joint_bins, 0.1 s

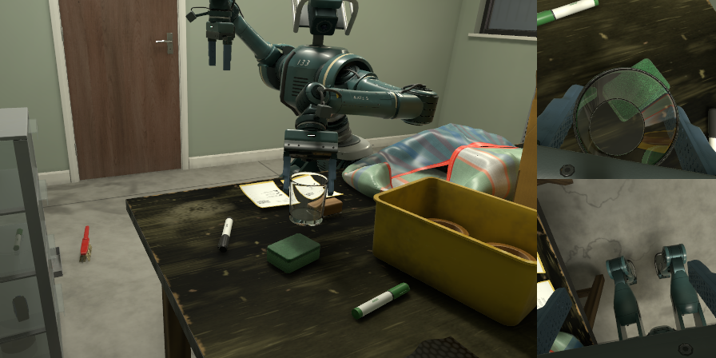R joints 130 3 -98 72 -50 98 -112, 415 41 314, 0 0 -100, 0 -100 0, 110. L joints 51 88 -47 98 50 -79 70, 449 629 134, 34 57 -75, 85 -52 0, 79. Torso joints 257. Camera 905 1284 450, -45 -82 -36, -88 46 5

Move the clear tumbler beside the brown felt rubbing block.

128 128 128 128 128 128 128 255 127 127 128 144 126 114 144 160 128
